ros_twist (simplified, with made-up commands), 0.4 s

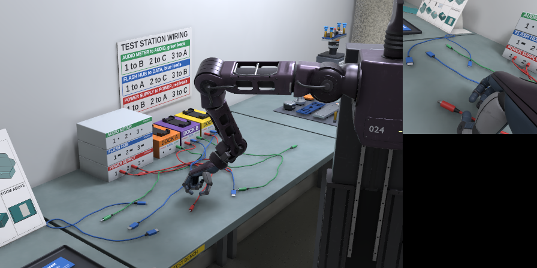R 41 -524 881, 45 -2 -89, -4 -100 0, 9, tips 14 25 90, 15 55 92, 6 37 62, -8 34 56, -18 33 50. Base. Camera 1400 -180 1642, -90 -22 -37, -24 97 1

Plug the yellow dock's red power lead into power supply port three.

twist: {linear: {x: 0.026, y: -0.010, z: -0.030}, angular: {x: 0.00, y: 0.00, z: 0.00}}
gripper: {position: 0.009}
thumb: {thumb_x: 0.000, thumb_y: 0.000, thumb_z: 0.000}
index: {index_x: 0.000, index_y: 0.000, index_z: 0.000}
middle: {middle_x: 0.000, middle_y: 0.000, middle_z: 0.000}
ring: {ring_x: 0.000, ring_y: 0.000, ring_z: 0.000}
little: {little_x: 0.000, little_y: 0.000, little_z: 0.000}
cmd_vel: {linear: {x: 0.000, y: 0.000}, angular: {z: 0.000}}
